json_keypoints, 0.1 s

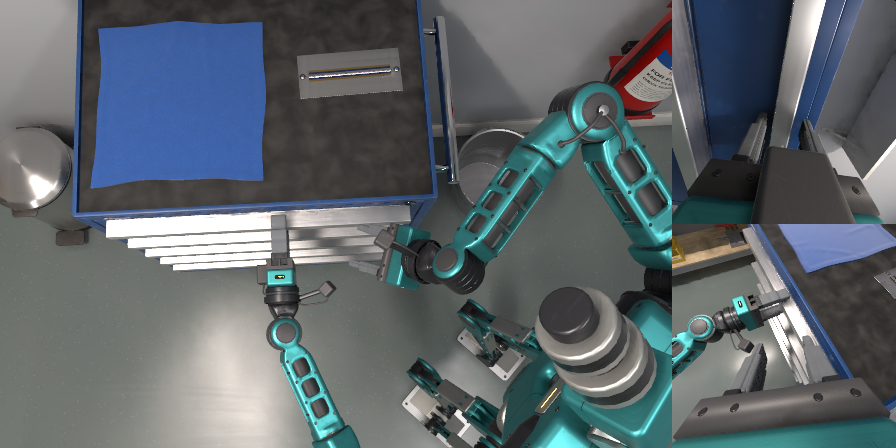R 460 48 221, 65 22 -73, 46 -87 16, 51. L 619 103 100, 71 -71 0, 0 0 100, 47. Camera 383 209 1284, 13 -15 -98, -74 -67 0
{"right": {"points": [382.0, 21.6, 308.2, 443.9, 78.6, 215.5, 476.9, 16.8, 226.6]}, "left": {"points": [533.8, 188.2, 100.1, 618.5, 103.3, 133.7, 618.6, 103.2, 66.7]}}

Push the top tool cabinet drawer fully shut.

{"left": {"points": [522.4, 199.6, 100.3, 607.1, 114.6, 133.7, 607.1, 114.6, 66.8]}}
